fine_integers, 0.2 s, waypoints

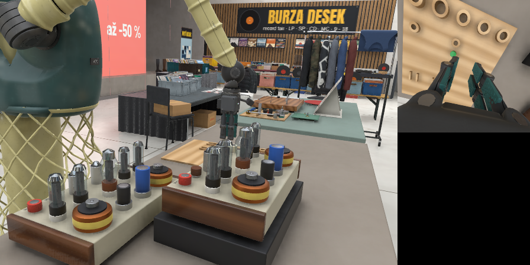R 754 24 112, -1 -1 -100, -9 -100 1, 33. Base. Camera 941 -1129 409, -25 94 -25, 96 27 4
75411,2375,11229,31312,-1394,-79,3335,0,0,0

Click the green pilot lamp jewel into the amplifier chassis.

76575,5712,7744,31386,-1877,15,3337,12,19,1
